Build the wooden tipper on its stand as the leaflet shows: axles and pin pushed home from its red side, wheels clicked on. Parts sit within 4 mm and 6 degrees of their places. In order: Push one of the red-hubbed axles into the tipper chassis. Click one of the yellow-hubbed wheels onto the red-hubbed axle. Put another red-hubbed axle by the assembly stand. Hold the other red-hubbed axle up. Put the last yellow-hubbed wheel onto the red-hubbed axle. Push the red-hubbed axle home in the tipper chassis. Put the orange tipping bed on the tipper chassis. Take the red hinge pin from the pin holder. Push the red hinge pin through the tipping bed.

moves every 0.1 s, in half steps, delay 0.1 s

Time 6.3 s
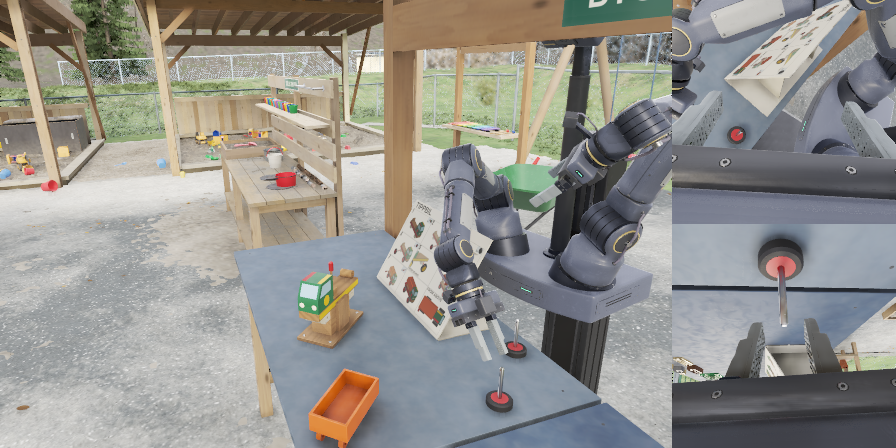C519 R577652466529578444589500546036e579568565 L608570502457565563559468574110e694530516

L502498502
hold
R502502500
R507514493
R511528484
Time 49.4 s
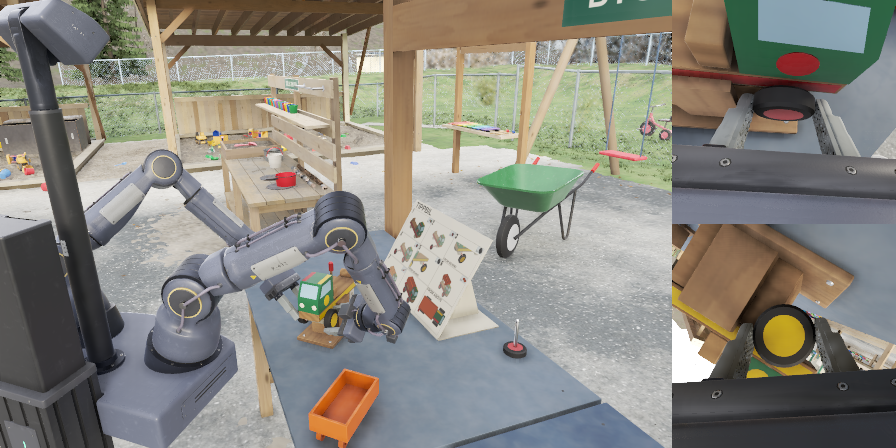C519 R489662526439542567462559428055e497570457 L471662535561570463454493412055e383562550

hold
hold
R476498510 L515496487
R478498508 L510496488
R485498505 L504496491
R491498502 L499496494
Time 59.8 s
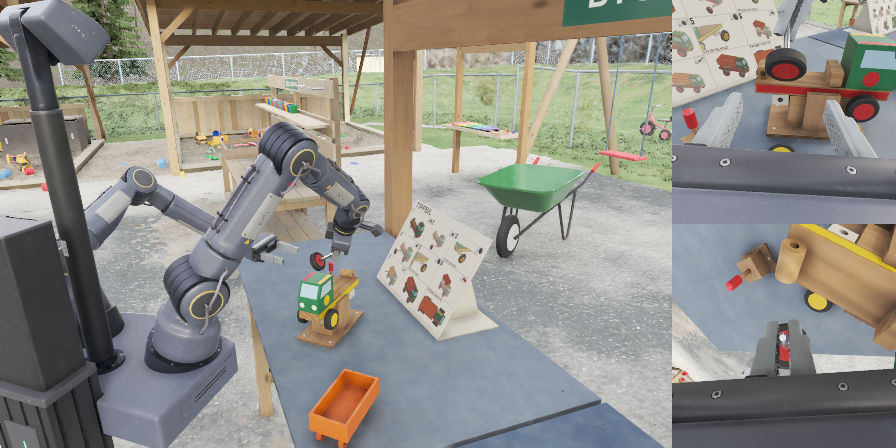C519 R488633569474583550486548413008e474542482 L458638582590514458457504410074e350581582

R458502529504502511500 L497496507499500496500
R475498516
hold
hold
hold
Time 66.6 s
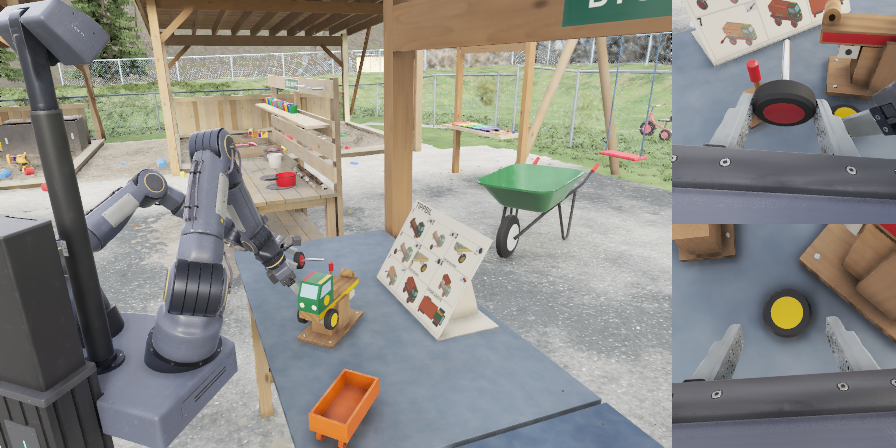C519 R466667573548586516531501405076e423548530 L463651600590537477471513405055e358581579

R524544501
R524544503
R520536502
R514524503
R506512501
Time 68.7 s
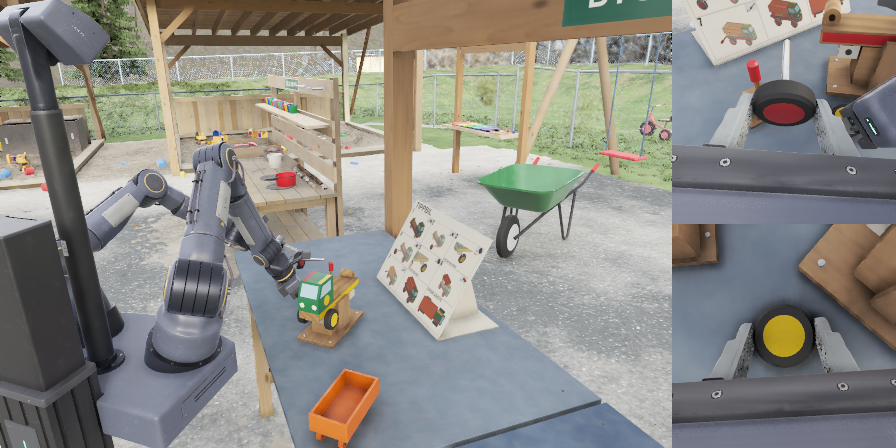C519 R472678574549586515531500405055e422557538 L463651600590537477471513405055e358581579

R502476498
R505460497502502502500
R511442498503506507500 L499498496
R517428497504510511500 L502500492500502500500
R527418497507514518500 L502500488500502502500
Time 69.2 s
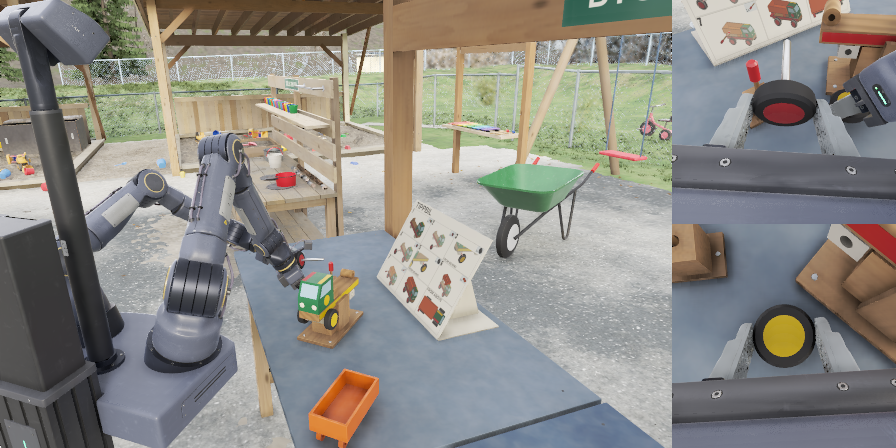C519 R474666574546588515527503404055e431547528 L463651600590537477470513405055e359581579

R536408495510518522500 L503500486500504502500
R542402494511520527500 L503498486502504502500
R544402494513522529500 L503500484502504502500
R545400496513522529500 L503500484502502502500
R544398496513522529500 L501500484502504502500
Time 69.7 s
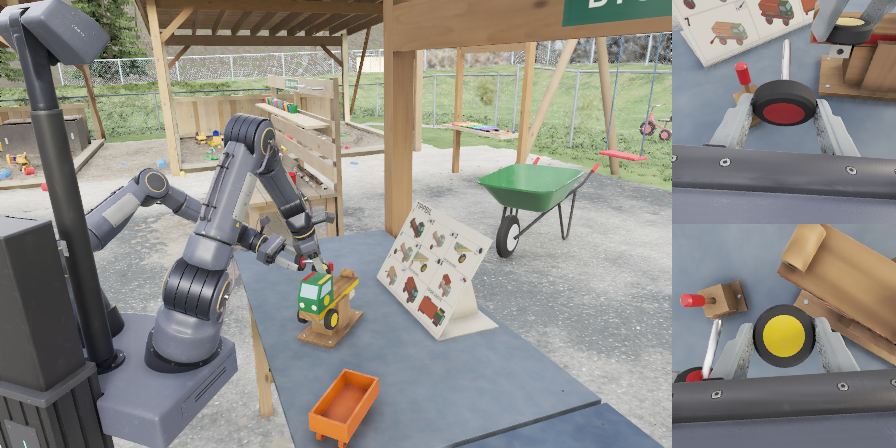C519 R485642573528594518507517402055e453536504 L465652596589539474467513406055e360580578

R541400498511522529500 L501498486500504502500
R543400498511524529500 L501498486500504502500
R543398498513524529500 L503500484502504502500
R544398496513522529500 L501500484502504502500
R542402496511522527500 L501500484501502504500
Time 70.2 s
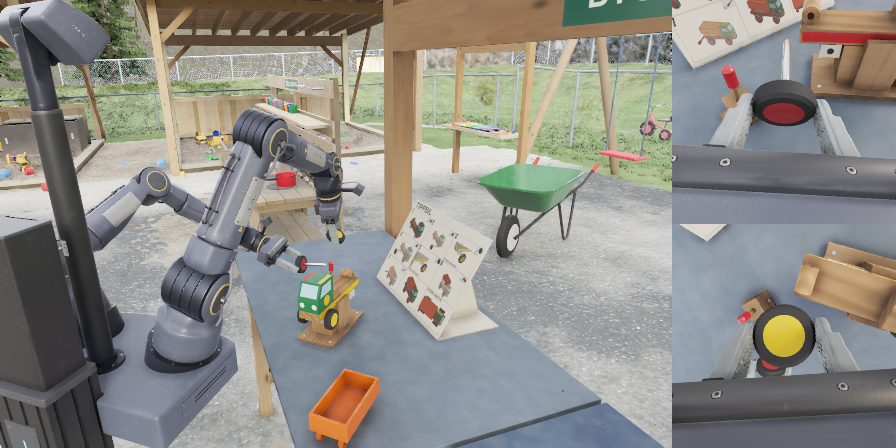C519 R496616573507597525482526405055e459535491 L466652593587541472464513408055e362579577

R541408498511520529500 L501500486501502504500
R536432495511518529500 L503500484502504502500
R532466490513514529500 L503500486500504502500
R525508484512508531500 L501498484500504502500
R518548479512502533500 L501498484
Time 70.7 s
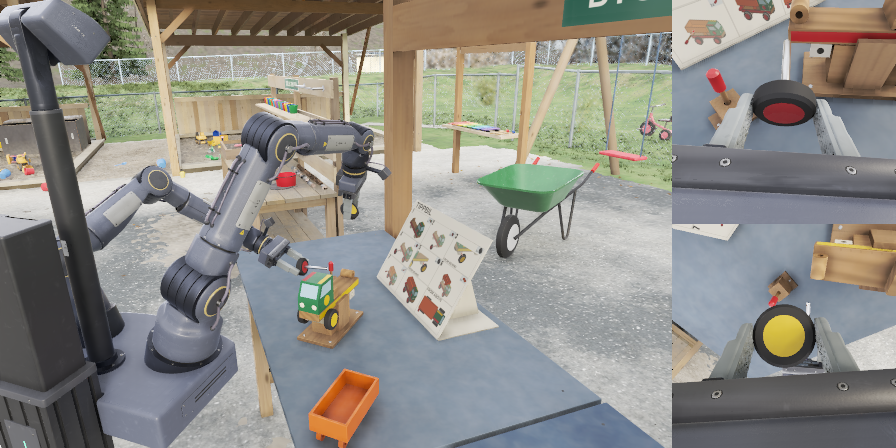C519 R506603571486592535462528412055e465537490 L466652589585544469461512409055e364578576

R512578478510498532500 L501498484502504500500
R509596473510496532500 L503500484502504502500
R507600473512494533500 L503500484
R510600471512494533500 L501498484500502502500
R509600473512494533500 L501498484500504502500
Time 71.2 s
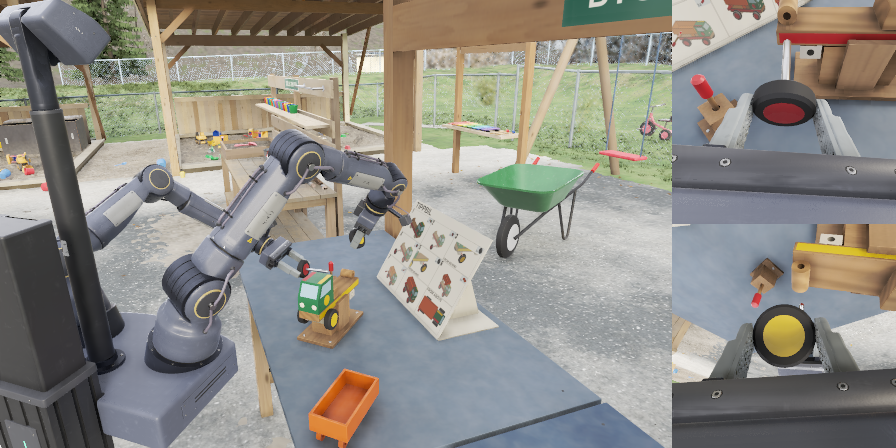C519 R509627565459580543458525413055e479549491 L468653585583545468458512410055e365577574

R509598473512494533500e572588506 L501498484
R508600471512494533500e575600504 L501500484502504502500
R510598471510494532500 L501498484
R509588475510494531500 L503498486
R508580477509496526500 L500500488500502502500
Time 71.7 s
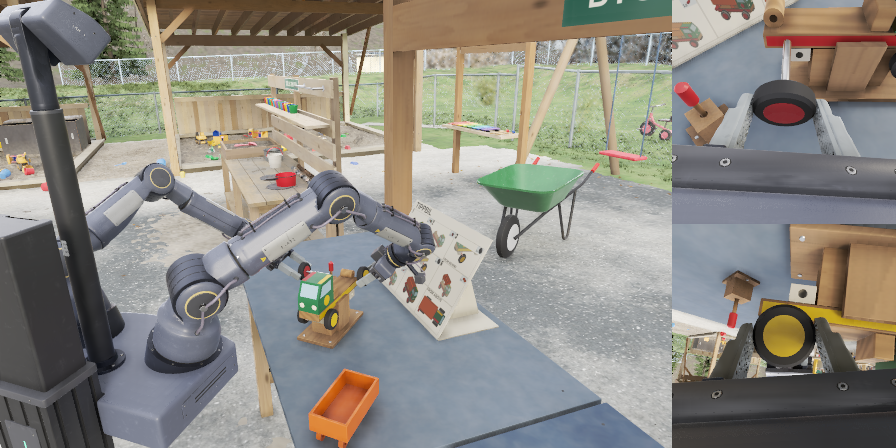C519 R513652558435560548456521413055e496574493 L469653582581547466456512411055e367576573

R505556483506498520500 L500498490
R502538488504498513500
R500520492503498507500 L497498495
R499508496
hold
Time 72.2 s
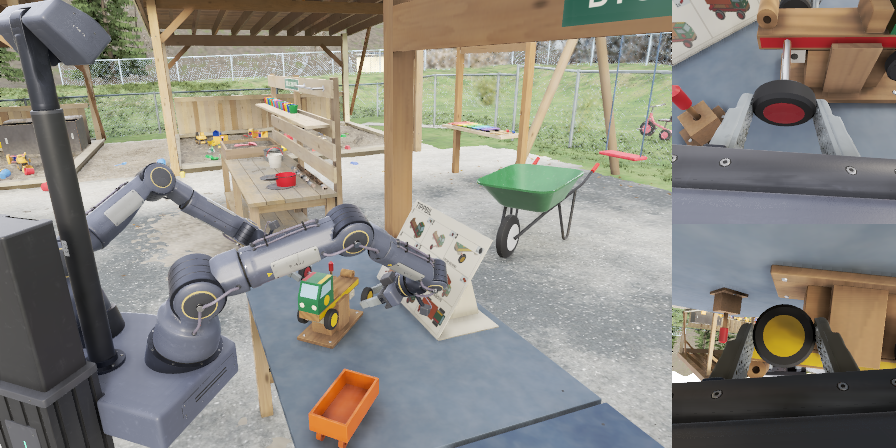C519 R514662555429550549455520413055e501587493 L469653580580548465455511412055e367575573

hold
hold
hold
R496496499
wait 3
R496498501 L498506498502502500500
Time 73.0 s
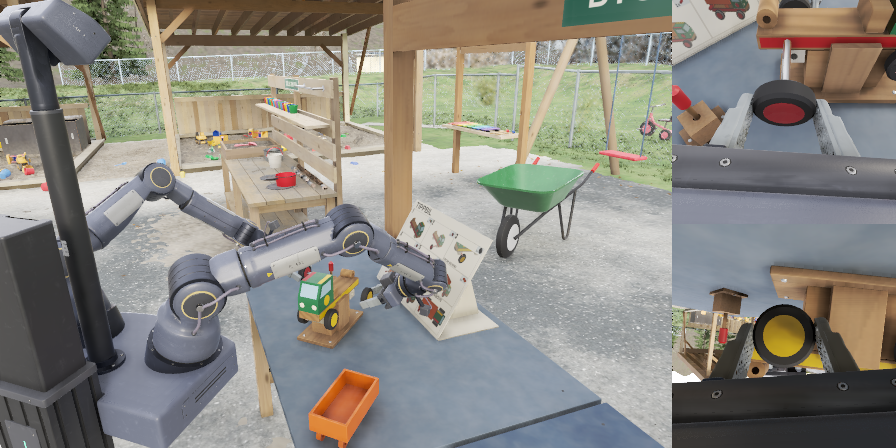C519 R514662555429551549455520413055e501587493 L469653580580548465455511412055e367575573

R494496501 L499518496
R494496501 L498532491502500500500
R494496501 L498540489504500503500
R494498501 L502532488
R494498501502500500500 L510520488
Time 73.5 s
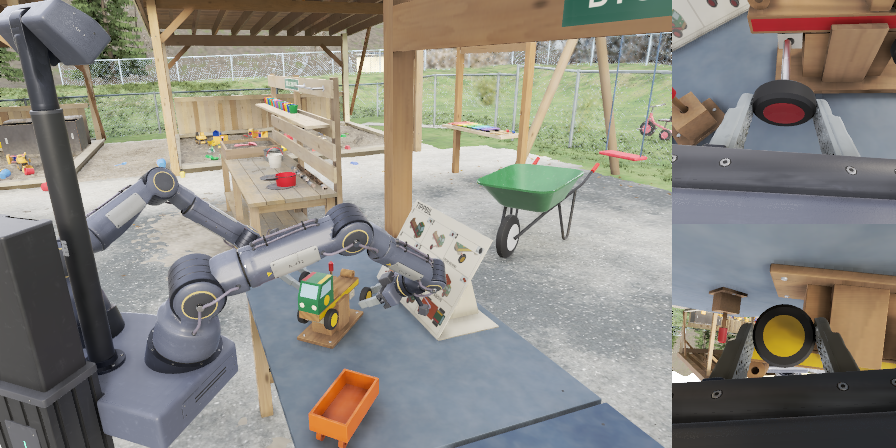C519 R513662556429551549455520413055e501586493 L469661579579550465454513412055e369579573

L515506487
L516500489
L514498490
L510498492
hold
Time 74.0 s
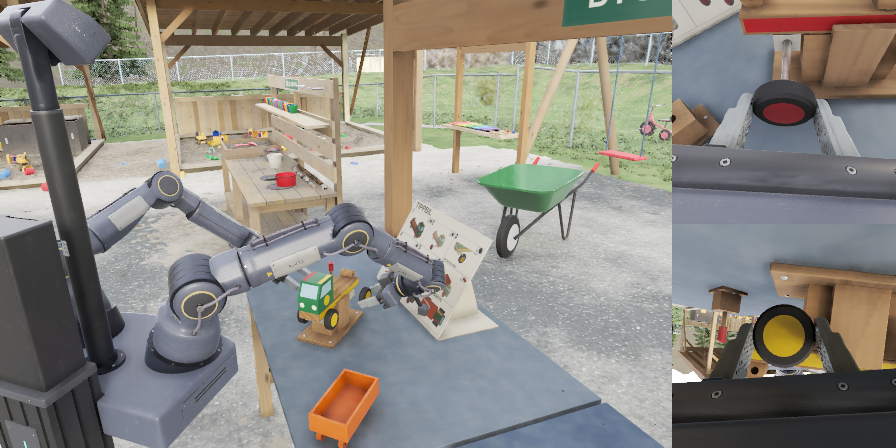C519 R513662556429550549455520413055e501587493 L473662576579550465454513412055e372581572

hold
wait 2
R496496499 L507498495
R494496501 L516498489
R491498502 L528498481
R491498502 L537498477498498500500
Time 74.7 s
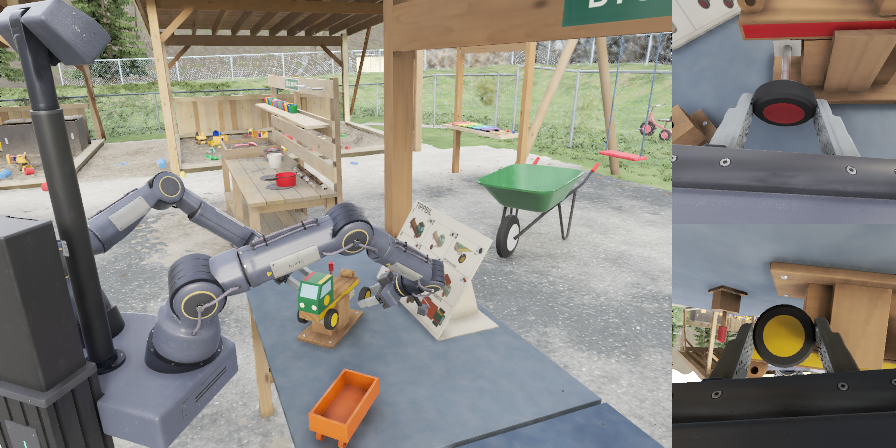C519 R512662556429550549455520413055e501586493 L476662575579550465454513412055e375582571

R491496502500498498500 L541498477
R489496502 L541498477
R487498504 L537498479500500500500
R487498504 L532498482
R485496505 L518498489
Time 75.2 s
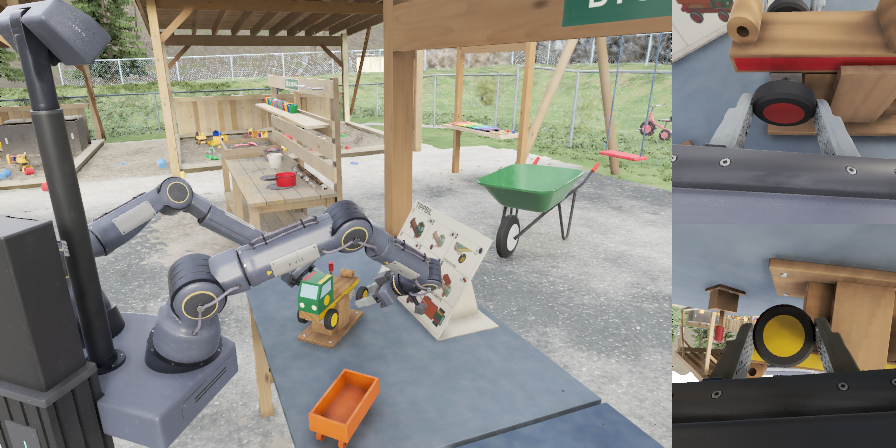C519 R510662557429550548456521413055e500585493 L487662569579550465454512412055e382585566

R482496507
R480498508 L498496498
R480498508 L498496498
R480498506 L503496496
R483496505 L507498493
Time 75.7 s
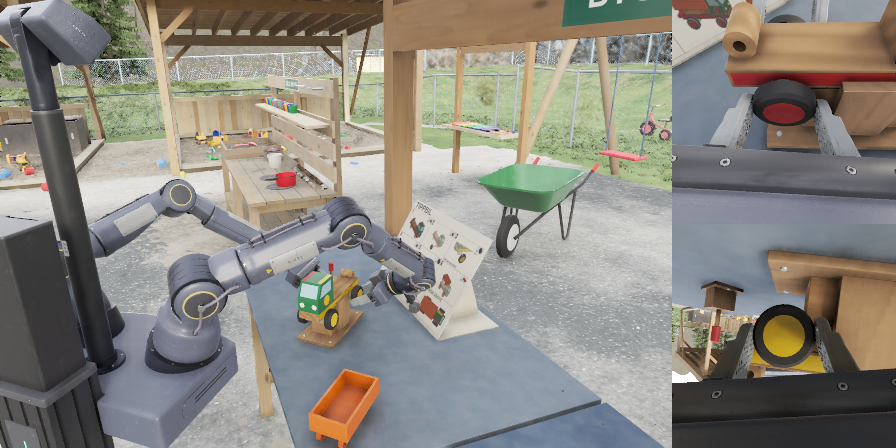C519 R506662559429551549455521413055e499582494 L489662568579550465454512412055e383586565

R480496506 L512498490
R476498510 L517496487
R471498511 L519496485
R471498513 L521496486
hold
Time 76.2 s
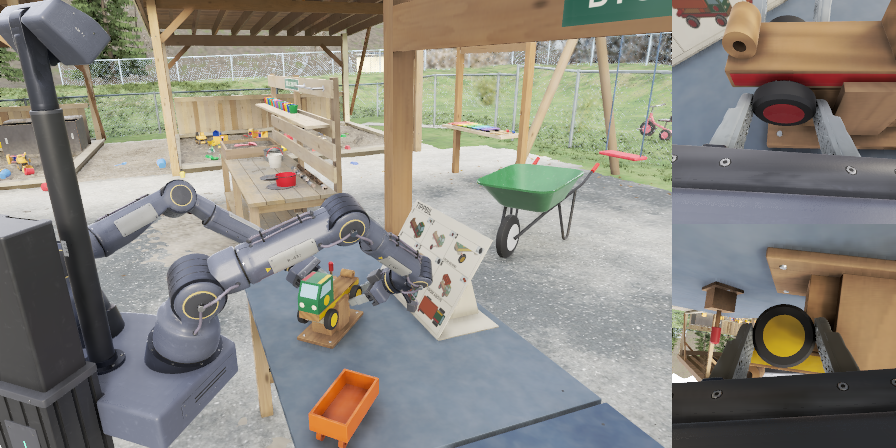C519 R506662559431552549455521413055e499581493 L489662568579551465454511412055e384586565

hold
hold
R476500510 L517496487
R478500508 L512496488
R485500503 L506496491
R492498500 L501496494
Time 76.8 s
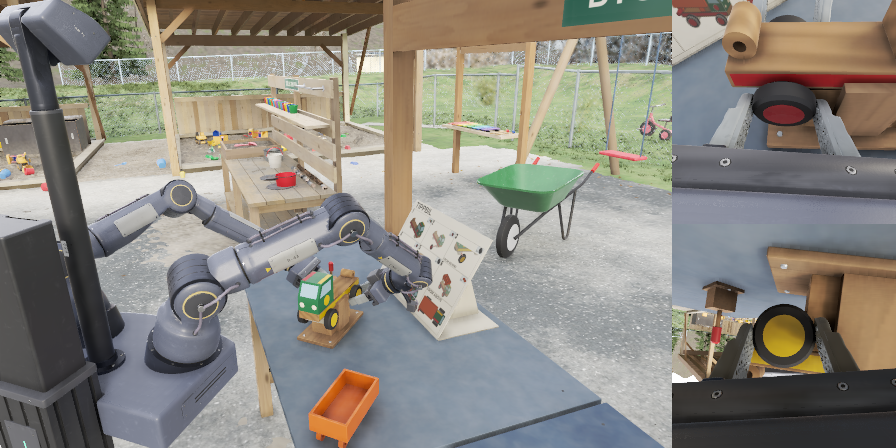C519 R506661560430552549455521413055e499581494 L489662568579551466454511412055e384586565

R496498497 L496496497498500498500
R499498496 L494496499
R501500496 L494496501
L494496501
hold
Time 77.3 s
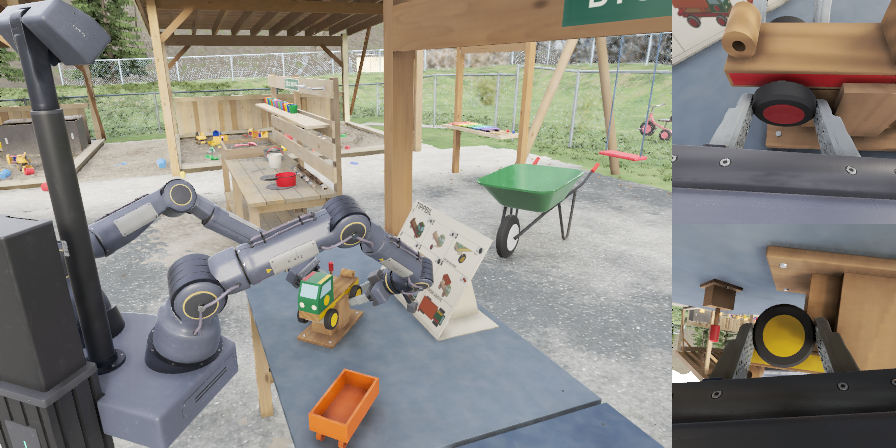C519 R506662560428550549455521413055e499583494 L489662568579551466455511411055e383585565

hold
R498498500500500500500
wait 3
R498498500
hold
hold
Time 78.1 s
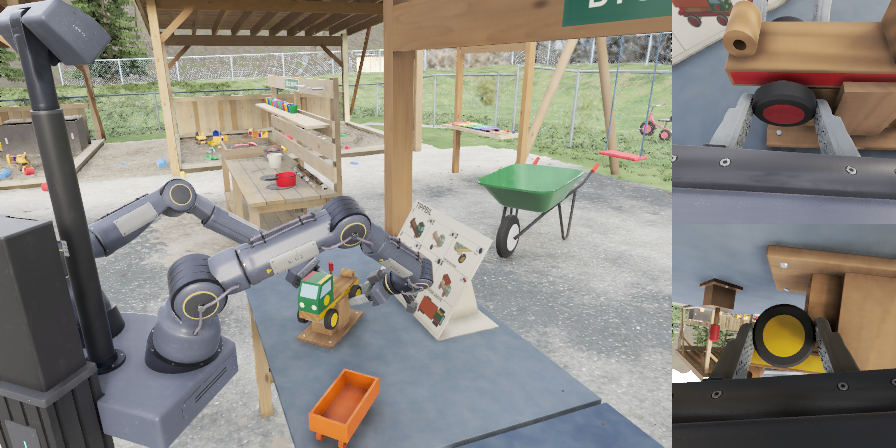C519 R505662560428550549455521413055e499583494 L488662568579551466455511411055e383585565

R498498498
R498498498500500500512 L496496497500502498511
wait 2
L496498499
hold
R501496496 L494496501
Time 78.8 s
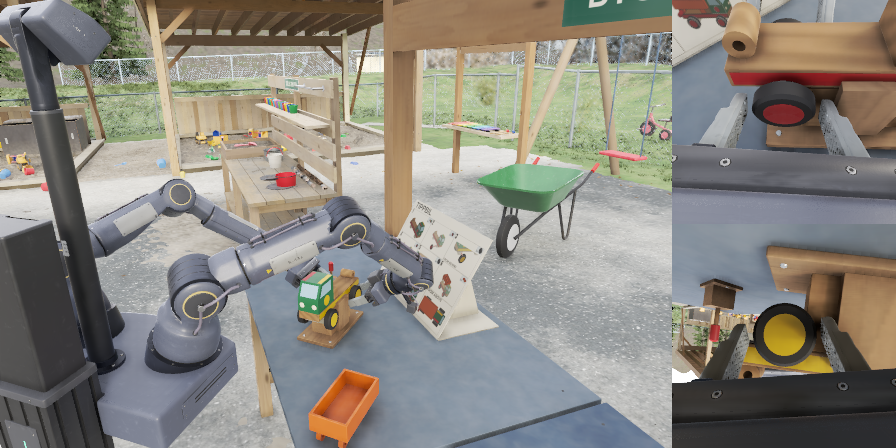C519 R506662560428550549455521413067e499583494 L488662568579550465454511412066e383586565

R508492491500500498500 L489492502
R518486483 L480486506
R525478478 L469482510502500500500
R528474471498504500500 L465478514506502501500
R523472464496506499540 L464478516510506502472
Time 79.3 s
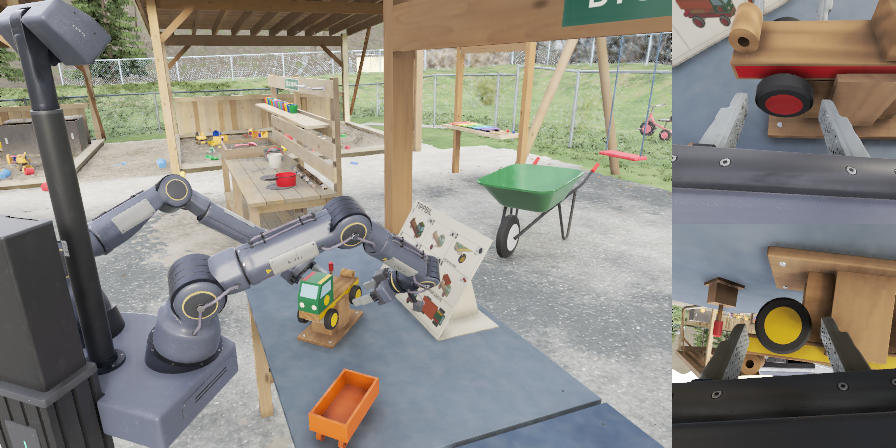C519 R511658555429550549455521413067e500582491 L483659571579551466454513412066e379581567

R515474456494510499540 L471484513517512505500
R503478452494512499540 L482492511523514506500
R495482450494516499538 L491496506529518508500
R491482449492518500500 L495500505533520508500
R488482447492518500500 L497500507535520509500
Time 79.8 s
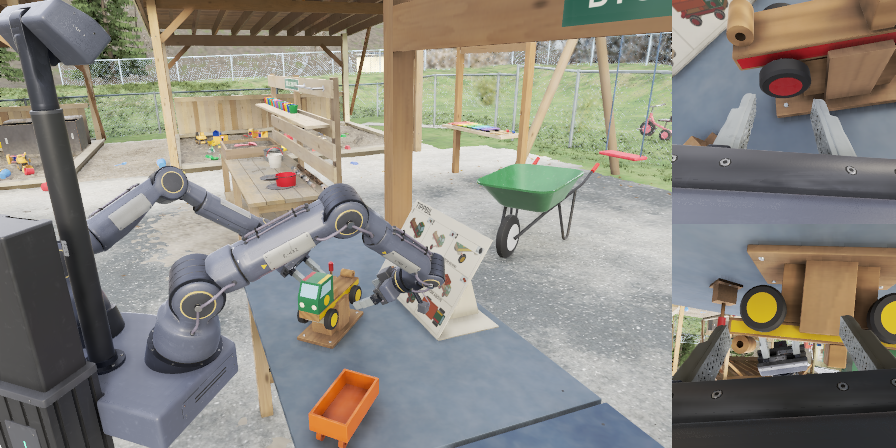C519 R512653544436554555444516418110e497571483 L479657574571562468442527423037e380575563

R488482447492518498500 L497502507533518508500
R487484449492518498500 L497500507533518508500
R488484447492518500500 L497500507533520510500
R488484445492518500500 L498500508533520510500
R488486445490520500500 L498500508533520510500
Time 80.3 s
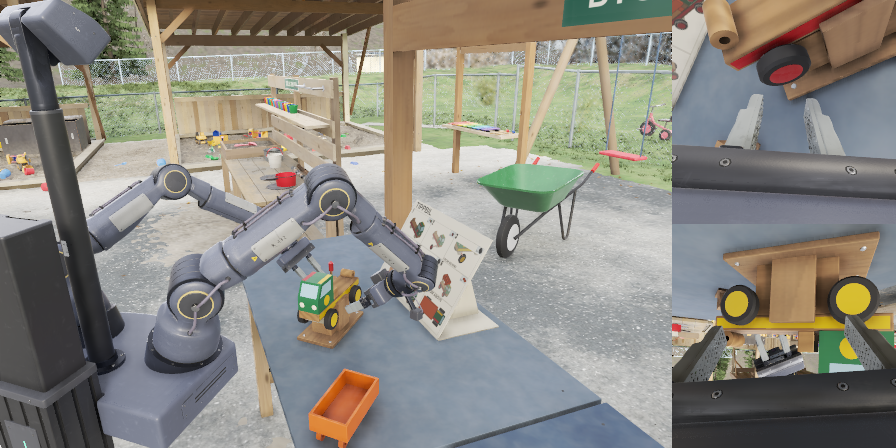C519 R509649530445558560432511428110e491559474 L479658576561576477427541445038e385572556

R489490443490522500500 L498498512533520508500
R489494439490526500500 L499496516533520508500
R488500435488528500500 L501496518533518510500
R486502432488532500500 L503492519535518511500
R487506430488534500500 L501490518535520511500
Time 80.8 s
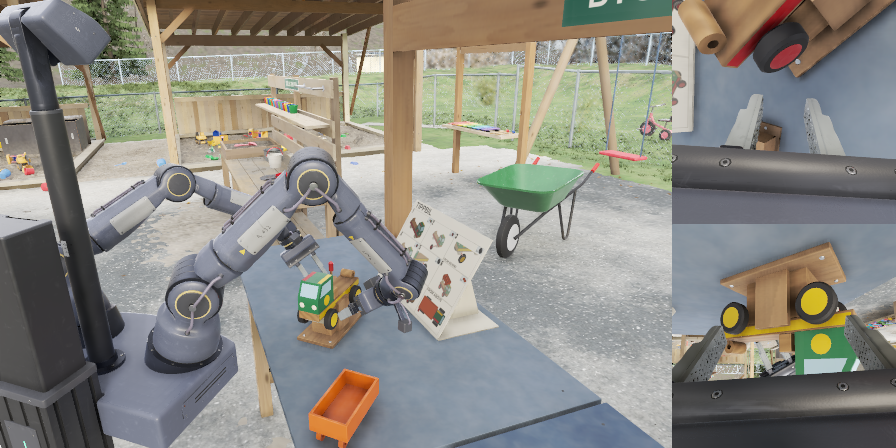C519 R507649514461564566416504446110e483549467 L480657580551586491416547472038e390571548

R487506428488534500500 L500490520532520512500
R487506428485534501500 L500492520532518512500
R489506429485534501500 L502492523533518510500
R489506429487534502500 L502490523533520510500
R487508428488534500500 L502490523533520510500
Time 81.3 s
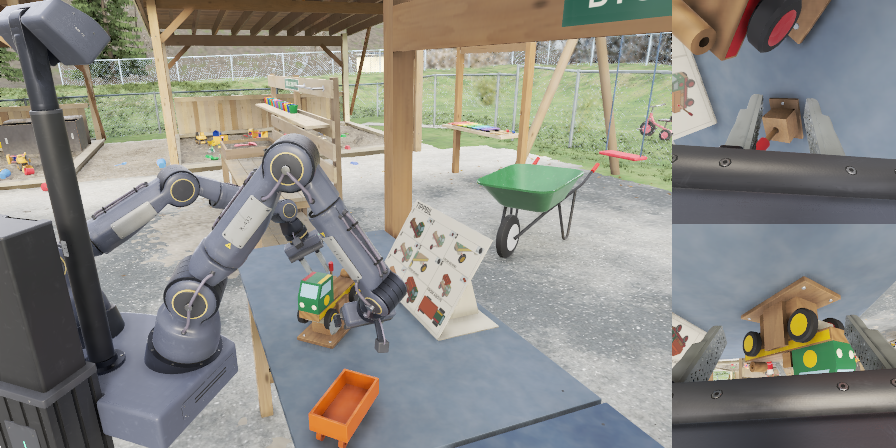C519 R504651496481572567404499474110e475542462 L481655586542590508409542501038e395571541

R488508426488534500500 L504490521533520510500
R488506426488534500500 L502488521533518510500
R488506426485534501500 L502488523534518513500
R488506426485534501500 L504486521534520513500
R488508424485534501500 L504488523533520510500
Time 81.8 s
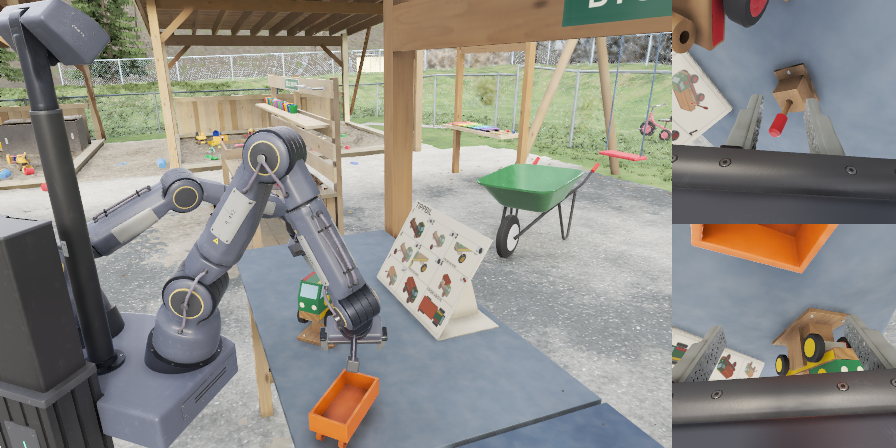C519 R501653478501579561400497505110e468538459 L482653592536589528408528528038e399573535

R488508424488534500500 L504488523533520510500
R488506426488534500500 L502488521533518510500
R486506426487534502500 L504486519533518510500
R486506432487530502500 L503486519531518510500
R489506439490526500500 L503488519527516509500
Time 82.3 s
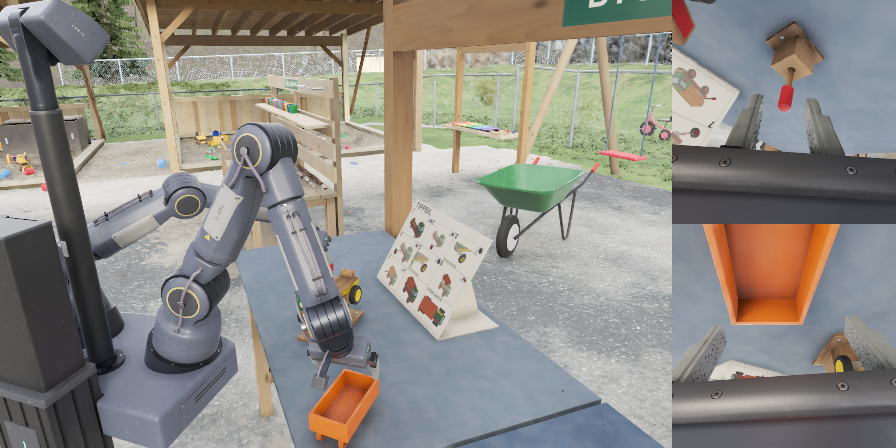C519 R499655459516585549406498534110e465536457 L484650597534581547413509549038e402575529

R491504453492520500500 L501492515519512506500
R494502468494514501500 L500494508513508505500
R495500483496508499500 L500496502
L498496500504502501500
hold
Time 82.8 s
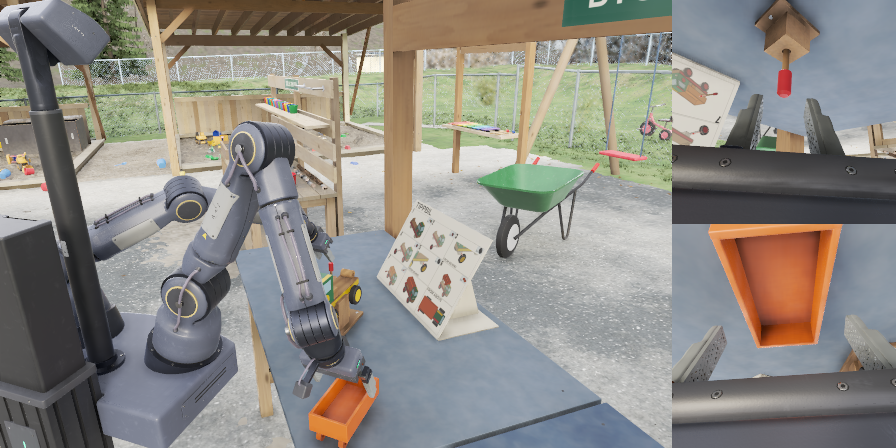C519 R497656451522588543411500545110e464535456 L484649600535577553416500555038e403576527

hold
R498498500 L498498500
hold
R498500500 L498500502
R501510504 L501506504
R502524511 L504514509
R506538520500502500500 L509526516498498500500
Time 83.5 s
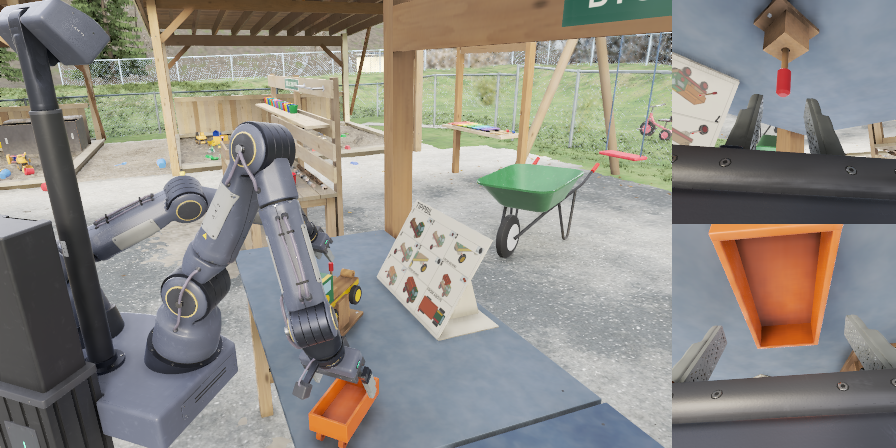C519 R498657452522588543411500545110e466537456 L485650600535577553417500555038e404578528

R508544522 L512530521
R508544522 L510530520
R507536518 L509522516
R504526513 L506518511
R502516509 L503512507
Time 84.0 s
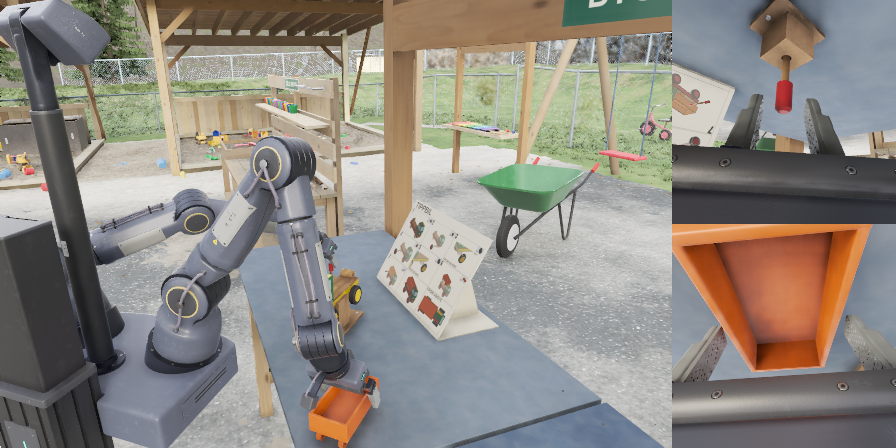C519 R500668457522588543411500545110e475543455 L488657605534578553416500554038e405588534

R499508504 L499504504
hold
hold
R498498498502500500460 L498498498500500500462
R498498498502500500460
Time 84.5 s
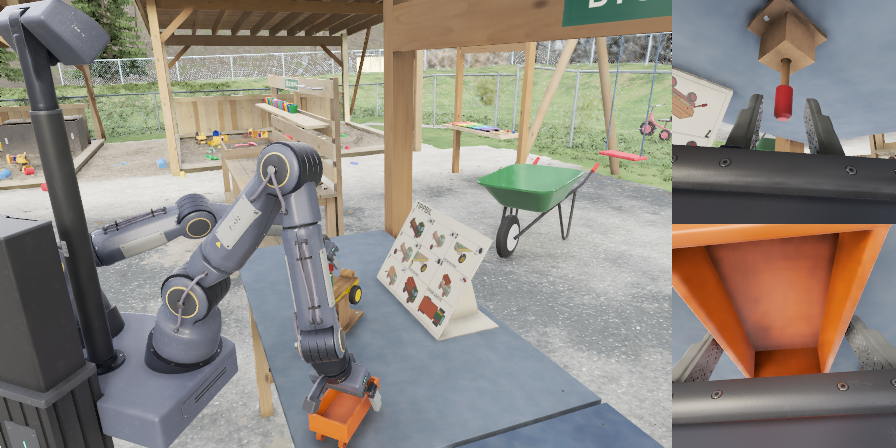C519 R500670458522588543411500545110e476544455 L488658606534578553416500554038e405589534

R498498498500500500460
hold
R498498500500500500460
R498498500500500500460
R498498500500500500490
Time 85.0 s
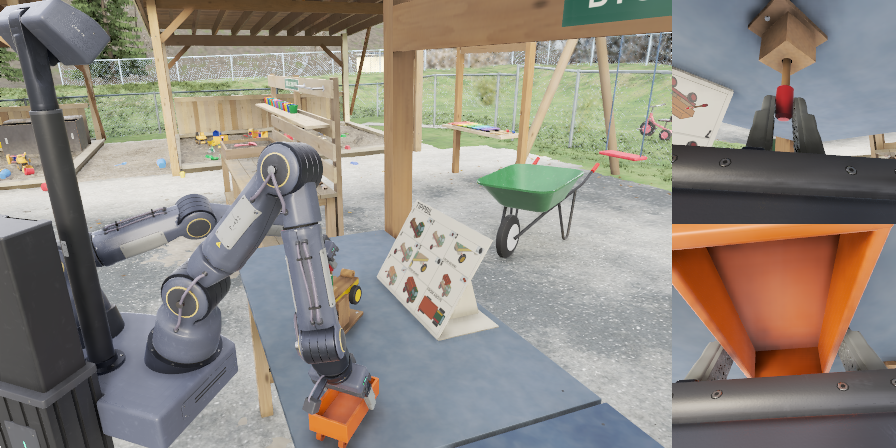C519 R501670458522588543411500545083e476544455 L488658606534578553416500554014e405589534

R498496500500500500490 L496494499
R498492500500500500490 L496486499
R498484500 L498474498
R496474499 L498460498
R496464499 L498446500
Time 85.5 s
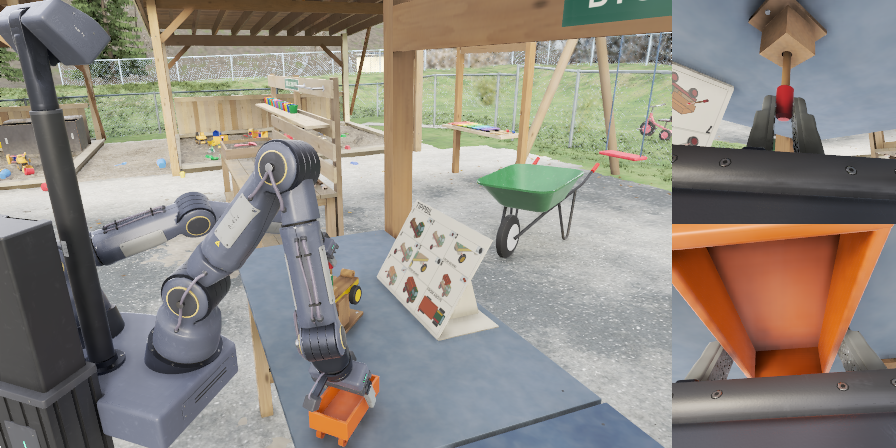C519 R501667458522588543411500546083e474542455 L489654606534578553416500554014e405587534

R498458502500498498500 L496436499
R500456508500494498500 L494442497496498497500
R503458517502486498500 L495454495495496495500
R505458529503478496500 L493470495491494494500
R505462540505470497500 L491484492487492493500
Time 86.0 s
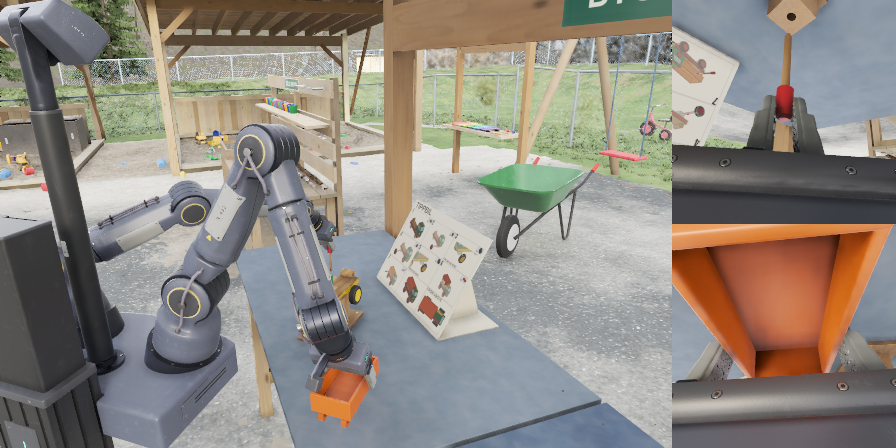C519 R501657462519587546407501537083e465536458 L488642605535579551415504552014e402580534

R507462550505466495500 L489494494483490491500
R508462552505462495500 L489500492483488491500
R506462554505462495500 L490502490483488491500
R508462554507462495500 L490502490484490489500
R506462554507462493500 L489502492482490488500
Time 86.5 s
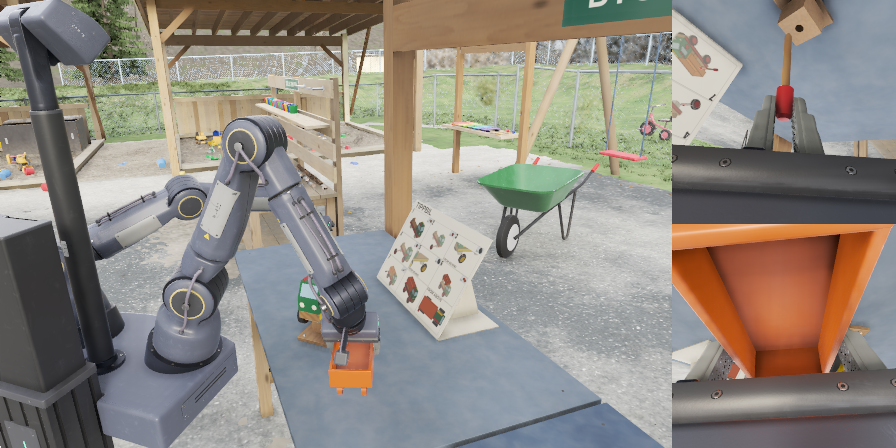C519 R504648475506584554400504506083e460533460 L486641603537583542411518542014e400576536

R506462554505460493500 L490502490481488490500
R506464552505462495500 L490500490483488491500
R508464552505460495500 L490502490483488491500
R507464550507462495500 L489502492483490491500
R506462552507462495500 L489502492481490490500
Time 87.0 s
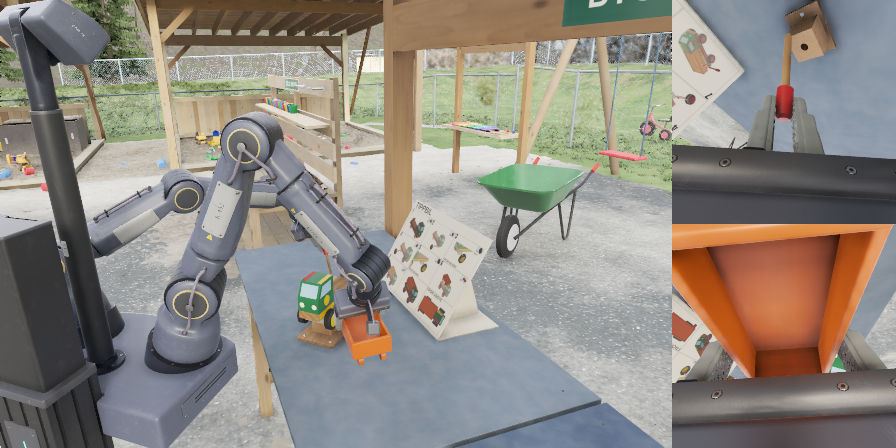C519 R506639489490581557405509471083e460532461 L484642601540585533410532529014e397573539

R506462552505462495500 L490500490482488488500
R506464552505462493500 L490500490482488488500
R507464550505462493500 L490500490483490491500
R507462550507462495500 L489502492483490491500
R507462550505462495500 L491500492483488491500
